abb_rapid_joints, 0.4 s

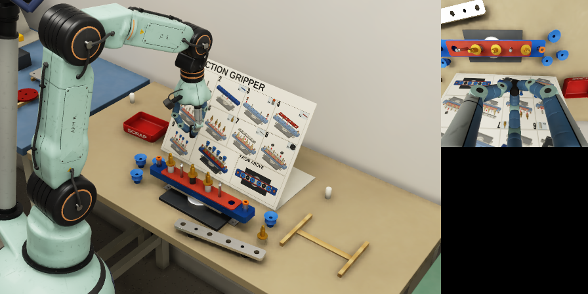R joints -9 -5 111 -2 64 -66, 354 52 1034, -1 -1 -100, 24 97 -1, 10, tips 0 -13 146, 12 7 146, -11 6 146. Torso joints 191. Base. Camera -428 -1112 1966, 49 65 -58, 81 -59 2
MoveAbsJ [-9.0,-5.5,111.5,-2.2,63.9,-66.0], vmax, fine, tool0;
g_MoveTo 10.4;
Set_thumb [0.0,-13.1,145.9];
Set_index [12.0,6.6,145.9];
Set_middle [-11.0,6.5,145.6];
Set_torso [191.4];
Set_base [0.0,0.0,0.0];

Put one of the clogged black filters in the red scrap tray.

MoveAbsJ [-23.0,0.2,108.8,-4.3,61.5,-51.1], vmax, fine, tool0;
g_MoveTo 0.0;
Set_thumb [0.0,-1.8,140.4];
Set_index [-2.6,-2.1,137.5];
Set_middle [3.0,-1.5,137.4];
Set_base [0.1,0.0,0.0];
